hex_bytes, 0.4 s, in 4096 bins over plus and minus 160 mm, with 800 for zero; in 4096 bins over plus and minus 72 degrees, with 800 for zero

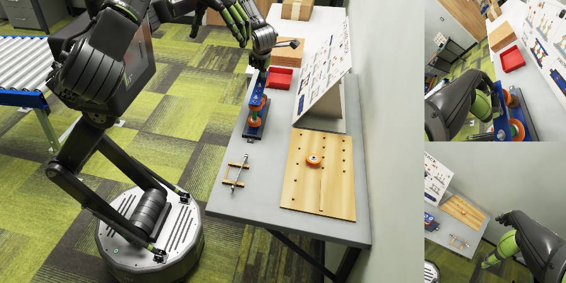R 4 318 707, 0 100 0, 96 0 -27, 96, tips 15 -12 123, 21 106 124, 4 106 125, -13 107 122, -28 104 102. L 168 655 1096, 0 100 0, -6 0 -100, 11, tips 17 -28 106, 17 -65 108, 6 -43 74, -10 -41 65, -22 -40 59. Base. Camera 1599, -2 67 75, 100 3 0

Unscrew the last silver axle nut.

7FF7F87FE8008008000008008008008008008008008008008008008008008008008117F08037FA7FBD77E2B80080080080080080080080080080080080080A80D80B800800800
